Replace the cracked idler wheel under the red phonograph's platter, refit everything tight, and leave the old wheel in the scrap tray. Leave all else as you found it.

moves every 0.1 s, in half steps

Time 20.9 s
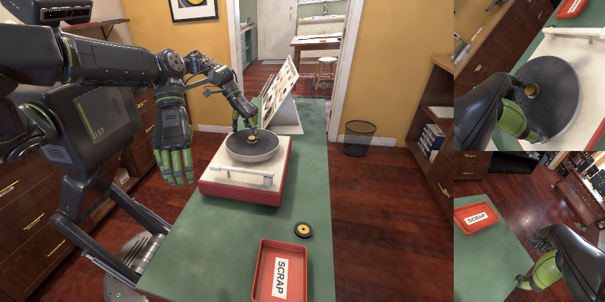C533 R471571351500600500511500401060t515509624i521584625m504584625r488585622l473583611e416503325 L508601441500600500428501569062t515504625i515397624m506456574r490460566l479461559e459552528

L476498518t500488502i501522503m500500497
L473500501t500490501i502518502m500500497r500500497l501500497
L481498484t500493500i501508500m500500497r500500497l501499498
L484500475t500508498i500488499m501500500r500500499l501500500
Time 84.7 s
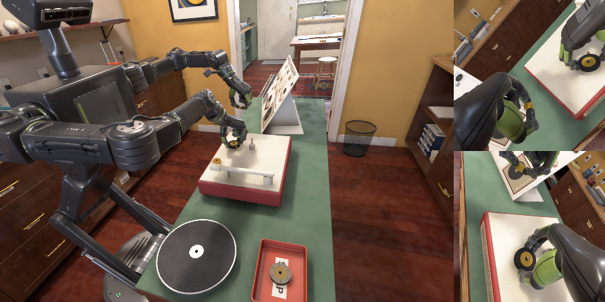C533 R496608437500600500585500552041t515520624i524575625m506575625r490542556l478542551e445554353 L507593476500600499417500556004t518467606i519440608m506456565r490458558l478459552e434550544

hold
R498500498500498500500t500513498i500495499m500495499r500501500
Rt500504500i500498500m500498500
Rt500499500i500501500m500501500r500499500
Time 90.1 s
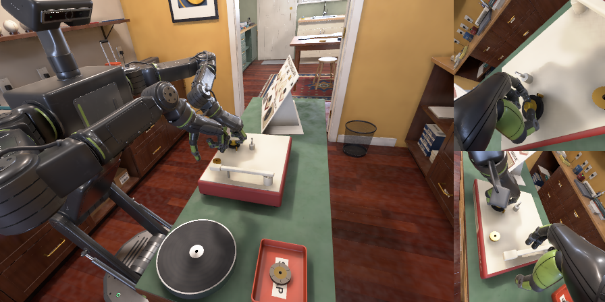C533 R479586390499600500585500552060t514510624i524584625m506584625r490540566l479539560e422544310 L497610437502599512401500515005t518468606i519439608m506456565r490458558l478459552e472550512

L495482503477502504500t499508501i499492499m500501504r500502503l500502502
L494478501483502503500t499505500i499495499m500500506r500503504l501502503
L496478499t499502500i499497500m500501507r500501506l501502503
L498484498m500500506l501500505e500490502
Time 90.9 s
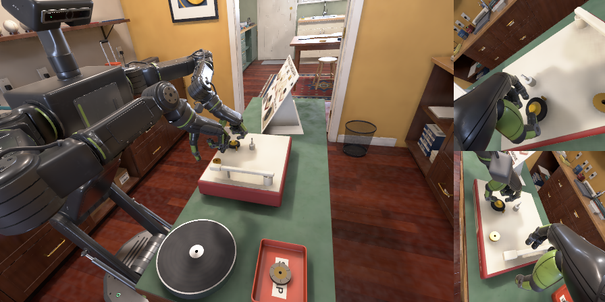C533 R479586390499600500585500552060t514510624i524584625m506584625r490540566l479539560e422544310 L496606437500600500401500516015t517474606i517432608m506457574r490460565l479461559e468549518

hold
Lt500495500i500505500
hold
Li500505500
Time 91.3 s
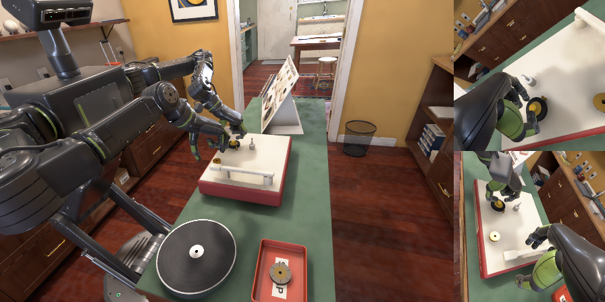C533 R479586390499600500585500552060t514510624i524584625m506584625r490540566l479539560e422544310 L496606437500600500401500516009t517470606i518436608m506457574r490460566l479461559e468549518

Li501505500
L496498499t500499500i500505500
Lt500498500i500505500
Lt500497500i500505500
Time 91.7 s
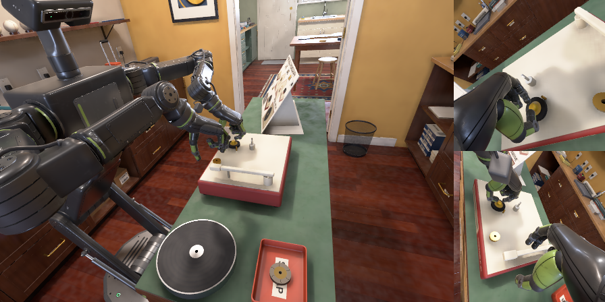C533 R479586390499600500585500552060t514510624i524584625m506584625r490540566l479539560e422544310 L496606437500600500401500516004t517468606i518442608m506457574r490460566l479461559e468549518

L498498500t500496500i501506500
Li501506499
Lt501497500i501505499
Lt500497500
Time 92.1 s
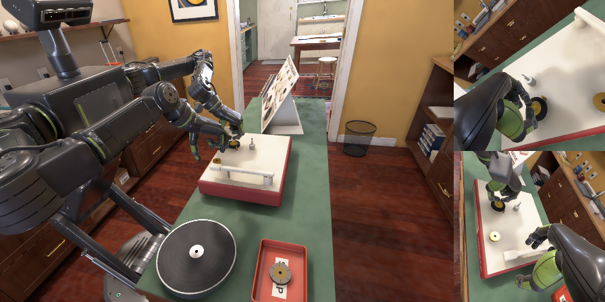C533 R479586390499600500585500552060t514510624i524584625m506584625r490540566l479539560e422544310 L496606437500600500401500516000t518464606i519448608m506457574r490460566l479461559e468549518

Lt500497500
Lt500497500
L496500499t500496500
Lt500495500
Lt500500499
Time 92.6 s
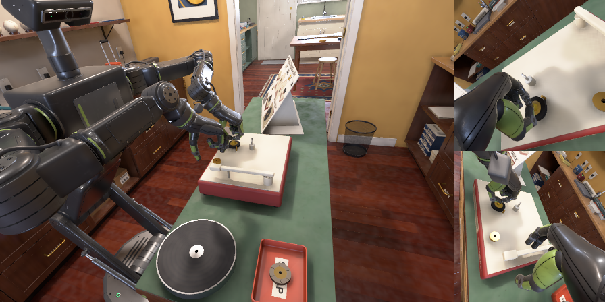C533 R479586390499600500585500552060t514510624i524584625m506584625r490540566l479539560e422544310 L496606437500600500401500516000t517460607i519448608m506457574r490460566l479461559e468549518

L498502498t501496497i501505497m500500499r500500499
L498506498t502491494i502510494m500500497r500500497l500499498
L496508499t502485491i503514491l501500497
L496510501t502485491i503513491m500500497r500500497l501499497
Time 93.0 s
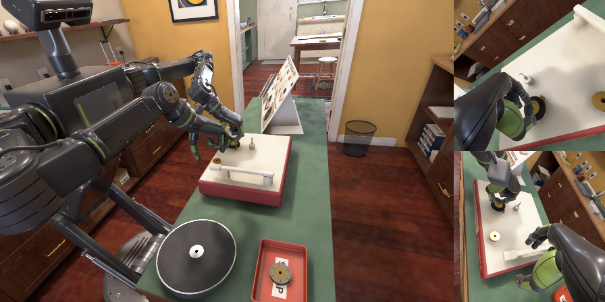C533 R479586390499600500585500552060t514510624i524584625m506584625r490540566l479539560e422544310 L496608437500600500401500516000t518460606i519450607m507457571r490460564l479461558e468550517

L498512502i503513491m500500497r500500497l501499498
L498516502m500500497r500500497l500500498
L498518502m500500497r500500497l500500498
Lm500500497r500500497l500500498
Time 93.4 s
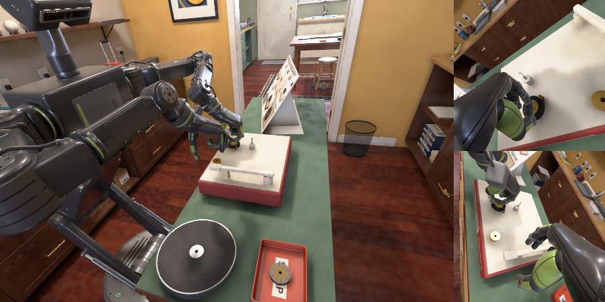C533 R479586390500600500585500552060t514510624i524584625m506584625r490540566l479539560e422544310 L496608437501600499401502516000t518460605i520450606m507456568r490460560l479460555e468550518

L498518502m500500497l500499498
Lm500500497r500499497l500499498
L498514502m500500497l500499498
L498506502m500499498
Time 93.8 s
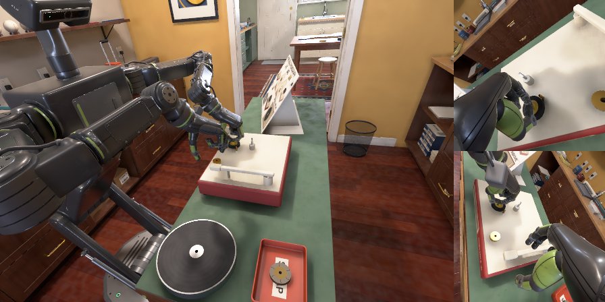C533 R479586390499600500585500552060t514510624i524584625m506584625r490540566l479539560e422545310 L496608437501600499401502516000t518460605i520450606m507456565r490459558l479459552e468550518

L498498502r499499499l500499499
L498490500m500499499
L496486499r499498499
L496488499
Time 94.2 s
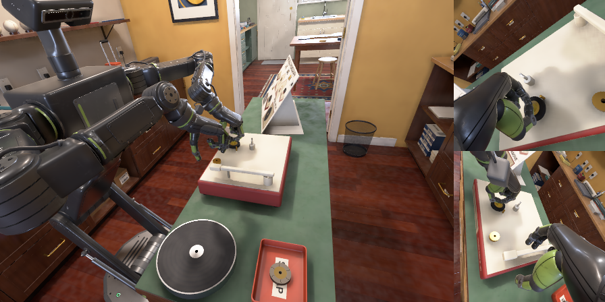C533 R479586390499600500585501552060t514510624i524584625m506584625r490540566l479539560e422544310 L496607437500600500401500516000t517460606i519450607m507455563r490458556l478458551e468550517

hold
hold
hold
L500498500t502487492i502511492m500500501r500500501
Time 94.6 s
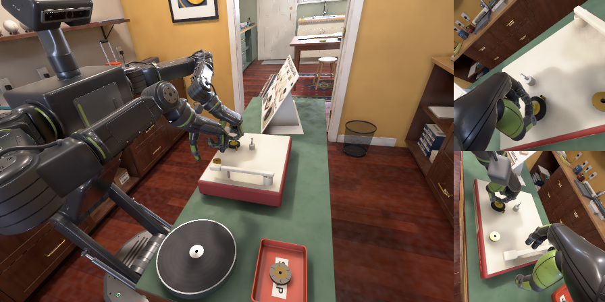C533 R479586390499600500585500552060t514510624i524584625m506584625r490540566l479539560e422544310 L496606437500600500401500516000t517460606i519450607m507455563r490457556l478458551e468550518

L500498502t501497498i500500497m500500504r500501502l500500502
Lt500509500i498487500m499501510r500501505l501502504
L498500500t500514500i498482501m499500508r500502506l501503507
L498508498i498485502m500500503r500501504l501502506
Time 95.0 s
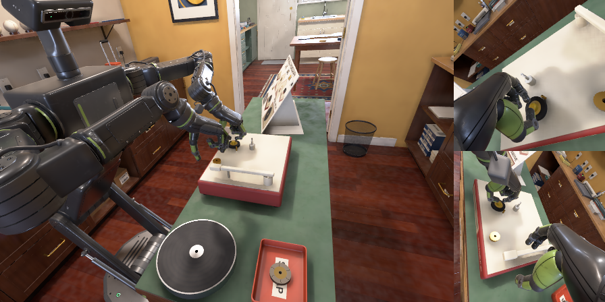C533 R479586390499600500585500552060t514510624i524584625m506584625r490540566l479539560e422544310 L496607437500600500401500516008t518469606i518436607m506456571r490459562l479461556e468550518

L496516497t500508501m500500502
L496516499m500501503r500500502
L498514500l500500501
Lr500500502
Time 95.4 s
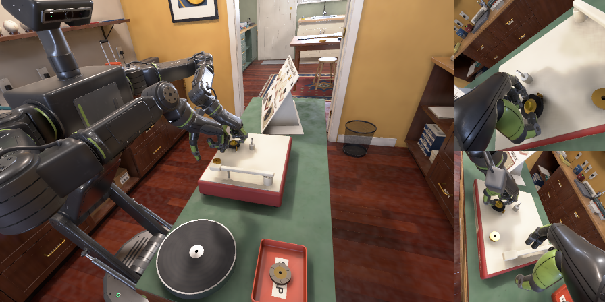C533 R479586390499600500585500552060t514510624i524584625m506584625r490540566l479539560e422544310 L496611437500600500401500516014t518474607i517432608m506457574r490459564l478461559e468551518

L498500500r500500502
hold
hold
Lt500495500i501510500r500501501
hold
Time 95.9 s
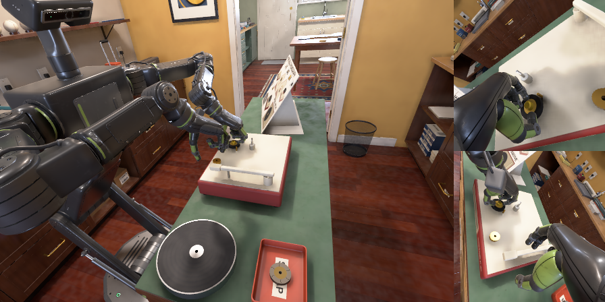C533 R479586390499600500585500552060t514510624i524584625m506584625r490540566l479539560e422544310 L496611437500600500401500516010t518472607i518436608m506457574r490460566l478461559e468552518

Li501505500
hold
L496496499t500499500
L496492499t500498500
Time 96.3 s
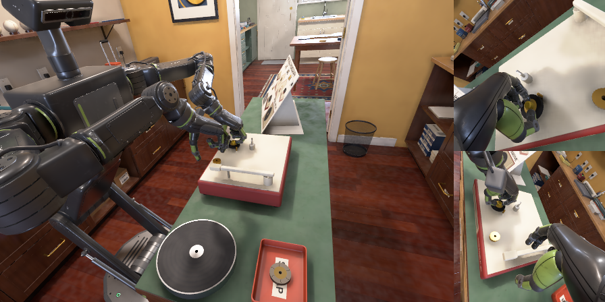C533 R479586390499600500585501552060t514510624i524584625m506584625r490540566l479539560e422544310 L496610437500600500401500516006t518468607i518438608m506457574r490460566l478461559e468552518

L498488500t500496500
L498484500t500498499i500501499e502488500
L498482500i500504498m500500499r500500499l501500499
L496478497t500499498m500500497r500500497l501500497
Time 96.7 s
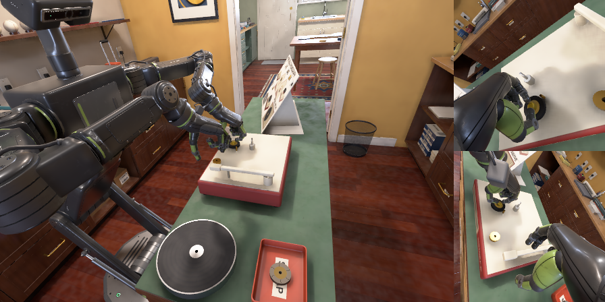C533 R479586390499600500585500552060t514510624i524584625m506584625r490540566l479539560e422544310 L496607437500600500401500516002t518466606i518440607m506457573r490460566l479461559e468550518

L498474498t500499499
L500468500t500501501i500500501m500500501r500500501l500500501
L498470500t500499500i500502500m500500501r500499500l500500501
L498478500t500501501i500500501m500500503r500500502l500500502
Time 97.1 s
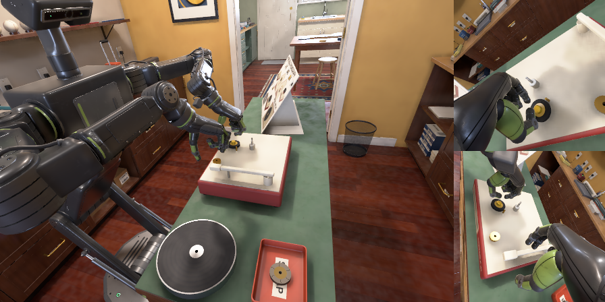C533 R479586390499600500585500552060t514510624i524584625m506584625r490540566l479539560e422544310 L496602437500600500401500516001t518465606i518441607m506457573r490460565l479461558e467547518

L498486500t500498499i500503499m500500499r500499499l500500499
Lt500500501i500501500m500500501r500500501l500500501
Lt500497499i500503499m500499499r500500499l500500499
Lt500500501i500501500m500499501r500500501l500500501
Lt500498499i500502499m500500499r500500499l501500499
Lt500500501i500500502
Lt500506508i498490512m500502509r500501503l501500500
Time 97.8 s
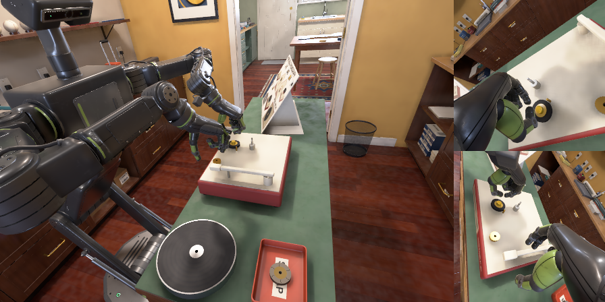C533 R479586390499600500585500552060t514510624i524584625m506584625r490540566l479539560e422544310 L496601437500600500401500516000t518463606i519444607m506457572r490460564l479461558e467547518

Lt500521518i498472519m498491532r499500524l501503514
Lt498540517i501457514m497462549r497474552l499493538
Lt499538510i503463505m498439541r495444553l495461548
Lt500526501i504480499m499447520r498435531l490435531
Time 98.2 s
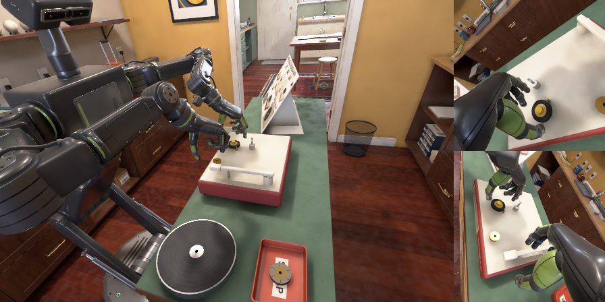C533 R479586390499600500585500552060t514510624i524584625m506584625r490540566l479539560e422544310 L496601437500600500401500516070t516499625i518402626m503425622r488439616l478454596e467547518

Lt499512498l493443507
Lt498506498i502497499m500489499l498470494
Lm500496500r501494499l501490495
hold
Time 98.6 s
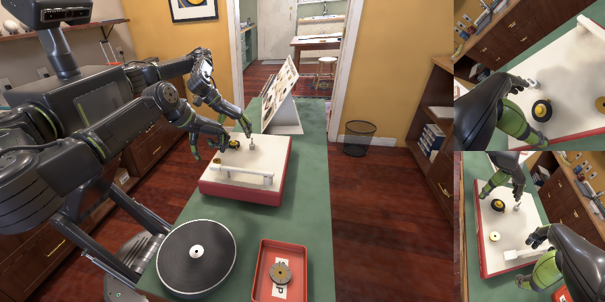C533 R479586390499600500585500552060t514510624i524584625m506584625r490540566l479539560e422544310 L496601437500600500401500516096t515511623i521395624m504394625r487395622l472398603e467547518

Rt501499500i500501500 Lt500501500l500498499
Rt500495500i499507501m500504500r500499505l500500501
Rt500487501i498514501m499511501r499501525l501498514
Rt500482499i497518499m499517500r497527551l499510538
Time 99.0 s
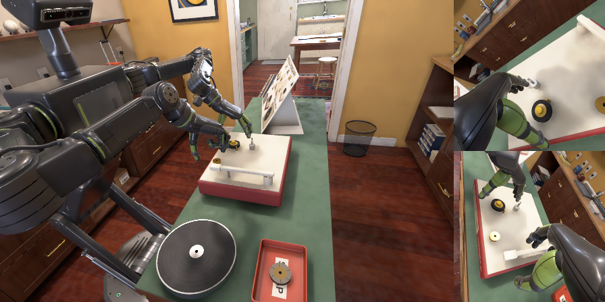C533 R479586390499600500585500552071t515504625i523592626m506589626r490538573l479538563e422544310 L496601437500600500401500516096t515513623i521394624m504394625r488393622l472396602e467547518

Rt501484498i498511499m498518500r495560550l495542546
Ri499508498r498560530l491561530
Rt500495499r500542505l494552507
Rr501518498l498527494
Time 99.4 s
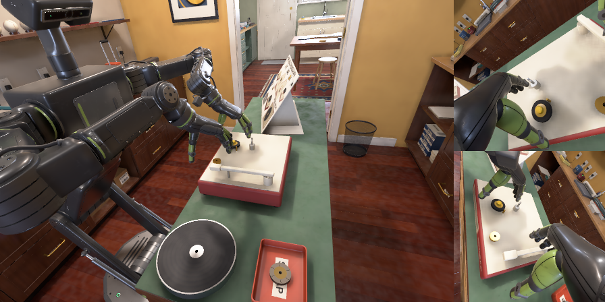C533 R479586390499600500585501552096t515488623i521605624m504606626r487599623l472593608e422544310 L496601437500600500401500516096t515512623i521394624m504394625r488393622l472396602e467547518

Rl500511494
hold
R496498491500508500500t500512501i500488501m500488499r500488500l500489504 Lt500488501i500516501m500512500r500512500l500508504
R492498478499522504500
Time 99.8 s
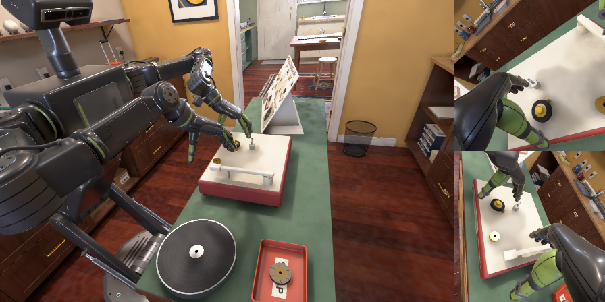C533 R479586389499600500587501550096t515490624i521603625m504604626r487605622l473598606e421544309 L496601437500600500401500516096t515510624i521398625m504396625r488396622l472397603e467547518

R487498461500540508500t500515501i500487501m500489500l500489503 L496488499t500487501i500514501m500512500r500510499
R484498442502558513500t500512500i500489500m500487500r500490499 L496474499t500488500i500505500m500512500r500511500l501506503
R481498429503570515500t500507500i500497500m500497500r500493500l499505499 L496456489500496502500t500494500i500506500m500506500r500510500l501510503
R479498425505576515500t501523499i500489500m500493500r500492500l499504499 L492438476499490506500t500495500m500505500r500505500e517468473
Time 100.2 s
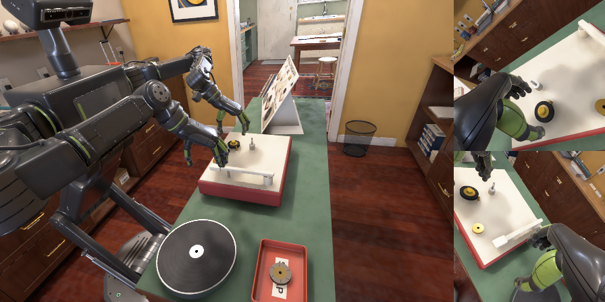C533 R476586378491600504599509511066t515507624i521587626m504588625r487589622l473584610e417542306 L496595437500600500401500515066t515494624i521413625m504412625r488412622l473408608e468545517

R478498423508576514500t500504500i500499500m500499500l499502499 L489440451496482509500t500495500i500502500r500503500e531460441
R478498425510576512500t501522497i500488499m500491499r500497500 L483460426493470513500t501478499i499509500m500506500
R476500424512576510500t499492500i500501499m500497500l500498500 L479478407493462515500t500492500i500505500m500502500r500502500
R478500423513576508500m500499500l499503499 L478490400491458517500t500503500i500499500m500501500
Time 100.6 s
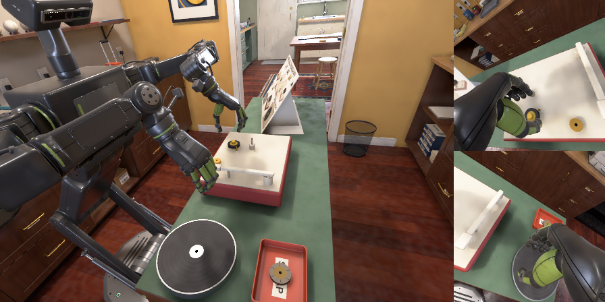C533 R471586361488598518588519456043t516523623i521579625m504582625r487585622l473583611e410541301 L493586422491599494401490494046t516480624i521421625m504416625r488415622l473413609e477538499

R478500423515578509500i500505500 L478496398487458516500
R477500427515578507500t500494500l499505498 L479500396487456514500i500496500e521496386
R475500428516578503500 L478500398485456514500e512498392
R472498430516578499500 L476498402483456513500e503500399
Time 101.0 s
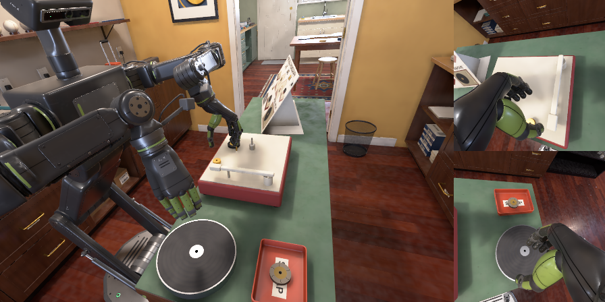C533 R467587345500594534547530417060t515510624i521584625m504584625r487585622l473583611e401543296 L488586398483597480410477463059t515490625i521416625m504415625r488415622l473413609e482537474

R472500432514578499500 L473498403482454511500e493488405
R472502432513576496500 L475500406482454509500e487488406
R472516430513576494500 L477506406480456508500e486506414
R473540426514574492500 L477516404480458508500e482520413
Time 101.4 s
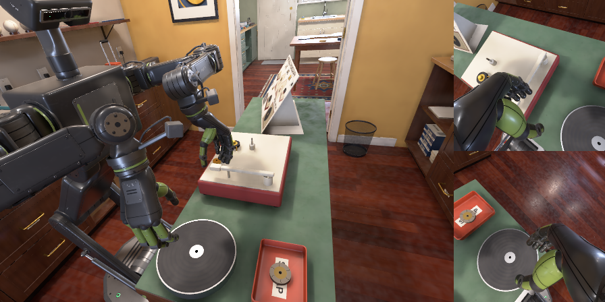C533 R462588328525589538494540409060t515509624i521584625m504584625r487585622l473583611e390545291 L483587375486591462430464439059t515490625i521416625m504415625r488415622l473413609e480536453

R474566434509560494500 L480534413483462505500e479530417
R477588451505538495500 L481558427487470504500e480542431
R483584470501520496500 L488572447489480502500e485558450
R490562486 L491578470494490499500e489558470
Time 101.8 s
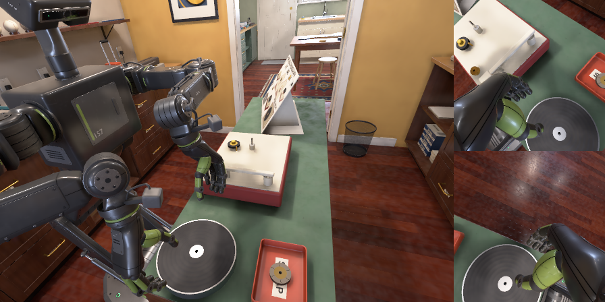C533 R458606316540586532467546417060t515509624i521584625m504584625r487585622l473583611e380552289 L480599357493587451447455428059t515490625i521416625m504415625r488415622l473413609e476546438

R497534495 L494570487496496499500e491546482
L497548493e494528489
L499526496
L498508498
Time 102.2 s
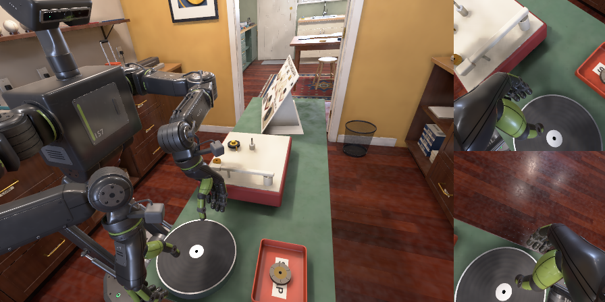C533 R458610315540586531467546417060t515509624i521584625m504584625r487585622l473583611e379553289 L480610354494586449448454428059t515490625i521416625m504415625r488415622l473413609e474553435

L498500502
hold
hold
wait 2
R501498504 L499496506
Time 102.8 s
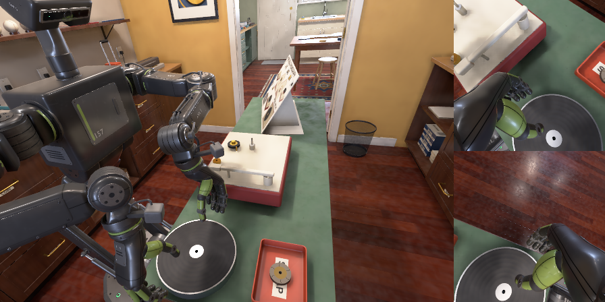C533 R458610315540586531467546417060t515509624i521584625m504584625r487585622l473583611e379553289 L479611354494586449448454428059t515490625i521416625m504415625r488415622l473413609e474553435

R501498506
hold
hold
hold
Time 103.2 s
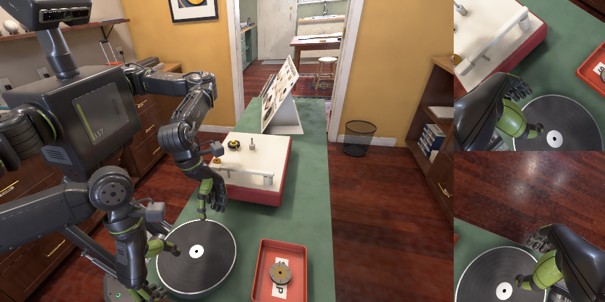C533 R458610316540586531467546417060t515509624i521584625m504584625r487585622l473583611e380553289 L479611355494586449448454428059t515490625i521416625m504415625r488415622l473413609e475553436

R499518506 L498520500e496524497
R500538510 L498540500e493548493
R502544511 L496548497e492540490
R502540513 L495544495e492516488
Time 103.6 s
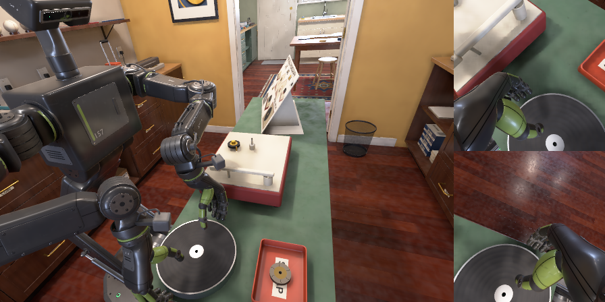C533 R459619317540586531467546417060t515509624i521584625m504584625r487585622l473583611e381556289 L479619354494586449448454428059t515490625i521416625m504415625r488415622l473413609e474559435

R505524517500500500500 L492524490
R510506520 L487506483
R512498521 L485500481
R512498521 L487498483
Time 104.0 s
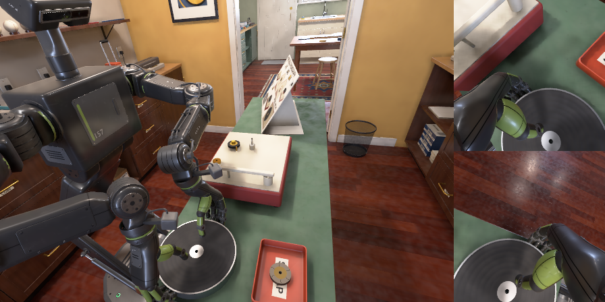C533 R460621320540587531466545417064t515509624i521588625m504589625r487585622l473583611e385557290 L477621351495586450448455427064t515490625i521412625m503412625r488414622l473413609e472560431

R511498518m500496500 L488500488i500504500m501504500
Ri500494501m500493501 L490498490i500506500
R508488514i500492501m500491501 L492490490i500508501m501508501r500503500
R506476511i500490501m500490501r501497500 L491476492i499509501m501509501
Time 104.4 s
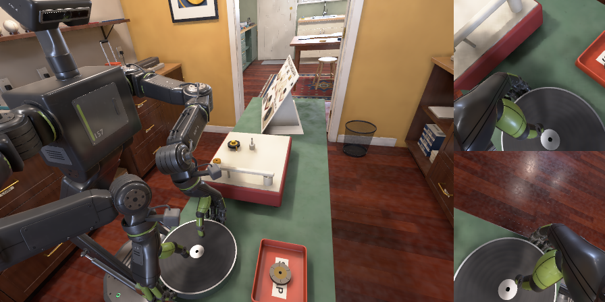C533 R461620320539587530466544417067t515509624i521591625m504591626r487587622l473583611e386557291 L478621350495587451448456427066t515490625i522409625m504409626r488413622l473413609e471560430

R506466511i500489500m501488499 L489466492i499511501m500511500r500504500
R504458513i500488500m501487499r501496500 L487458493i499512500m500512499
R503448515i500487500m500486499 L485450493i499513500m500513499r500505500
R505446517i500486500m500485499r500496499 L485446493i499514499m501514498
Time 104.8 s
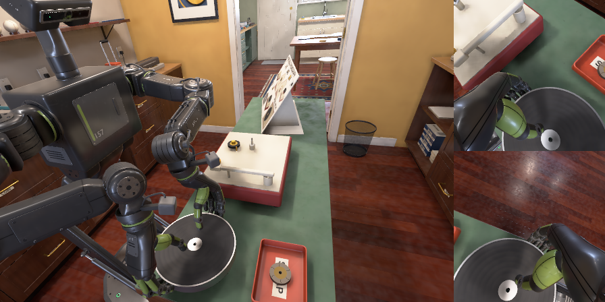C533 R460611320539587530466544417066t515509624i521589625m504590626r488586622l473583611e385555290 L477612350496587451448456427065t515490624i521410625m504410626r487414622l473413609e472556430

R507452518i499486500m500484498 L487452492i499515499m501515498
R507460516i499485500m500484498 L490462490i499516499m501515498
R507474516i499485499m500483497 L488476490m500516498r501504499
Ri500484499r500497500 Li499516499e496490491
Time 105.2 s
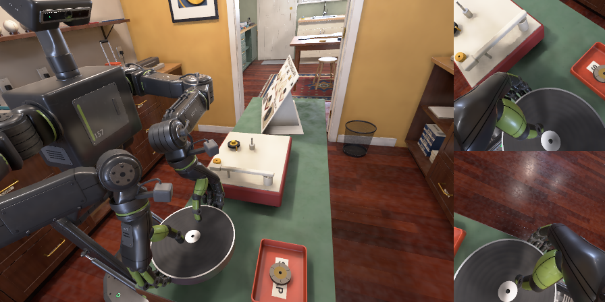C533 R460605320539587530465544417064t515509624i521587625m504588625r488584621l473583611e385552290 L478606351496587451448456426063t515490624i521412625m504412625r487416621l473413609e472553431

Ri500484499m500483497 Li499516499m500516498
Ri500484499m501483498 Li500517500m501517498
R507492518m501482498r500499501 L484492487
R507476518i499484499 L486476487i500517499m501517497r500502500
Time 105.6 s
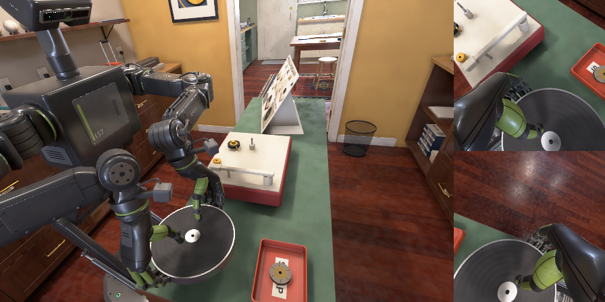C533 R460605320539587529465544417063t515509624i521586625m504587625r487584621l473583611e385552290 L478605351496587451448456426062t515490625i522413625m504413625r488416621l473413609e472552431

R509456518i499483499m500482497e506480501 L486456487i499518499m501517497r500502501e496492491
R510432522e508484500 L487432492e495464493
R515416529m500481497e521472506 L489418496m500517497r500501501e496434499
R523422549505494497500i500483499r501500500e539466511 L497420516496500501500i499518498m500518497e503438517
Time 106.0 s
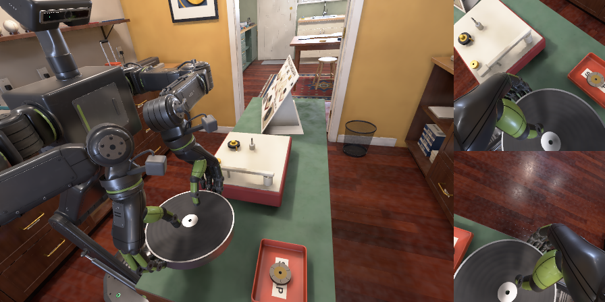C533 R461590321539587529465544417062t515509624i521586625m504586625r487584622l473584611e387548290 L479591352497587451449457426061t515490625i521414625m504414625r487416622l473413609e472543432

R534436569505490497500 L507436538495498503500e513448539
R545462588505490497500m501481497r500501500 L516460556493496503500e520456557
R553480599503490494500i500482499m501480497l500499500 L522480567493496503500i499518498m501518497r501500500
R552492603505488495500l499503499 L521494571493496503500
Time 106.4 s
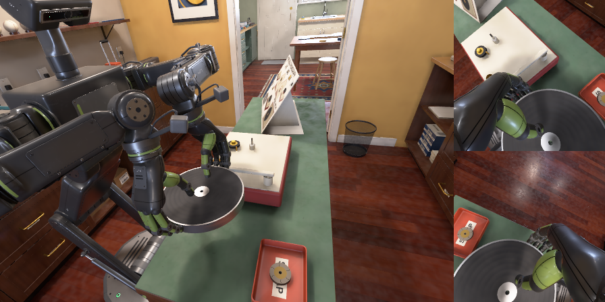C533 R470584336538587531470543415062t515509624i521586625m504586625r488584622l474581611e400543295 L486585368500587451453457423061t515490625i521415625m504415625r488416622l473413609e477534445

R550492603505488495500i499482499m500480496l499504498e573472542 L520498569493496503500
R548494601505488497500m500479496e572470548 L516498566495496503500r500500499
R546494600505488497500i499481498e574488552 L516496566495496503500i499519499
R546496602507488495500e571494556 L518496568494496501500m500519497
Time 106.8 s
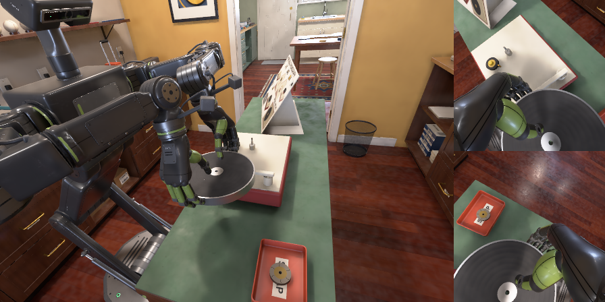C533 R479584353535588533475543413062t515509624i521585625m504586625r487584622l473583611e415538305 L493585387502587451457457421061t515490625i521415625m504414625r488416621l473413609e481535462

R548494603507490495500 L520496569494496501500
R548496603507490495500i500481498m500479495 L522496567494496501500i498520498r500499500
R548498605507488495500 L524496566494496501500m501519496
R548496605505488495500m501478495 L524494566494496501500i499520498e493504572
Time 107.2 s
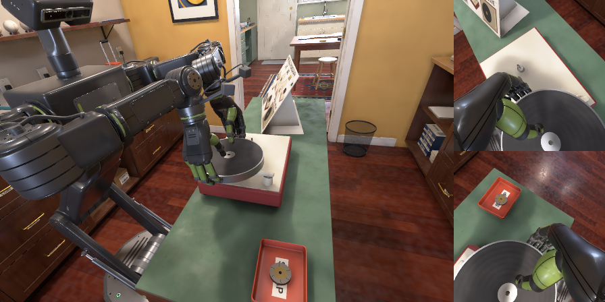C533 R488584371534587535480543412061t515509624i521584625m504585625r487584622l473583611e428537318 L500585405506587451462457418061t515490625i520414625m503415625r488415621l473413609e481536480

R548496605507488495500 L523492563494496501500m502520496e489502569
R546496602507488495500 L521492563494496501500e486504565
R544496600507488495500 L521492563494496501500i500521498e482504564
R542496600507488495500 L523494563494496501500
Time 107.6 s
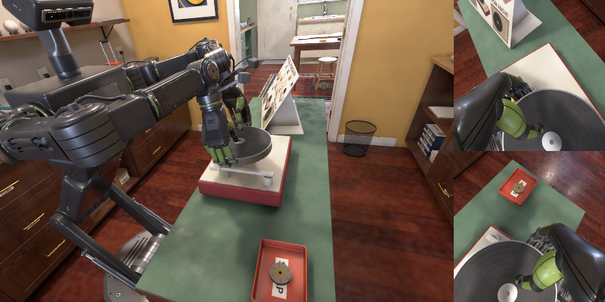C533 R498584389532587537486543411060t515509624i521584625m504585625r487584622l473583611e438537334 L507585424509587451466456416060t515490625i521415626m504415625r488415621l473413609e477537497

R540494601507488497500i499482499 L523494561494496501500i499521497
R540494603507488497500m500479496 L525494560496496501500
R540498603507488495500 L526496558496496499500
R537508596507490495500 L523508551494496499500
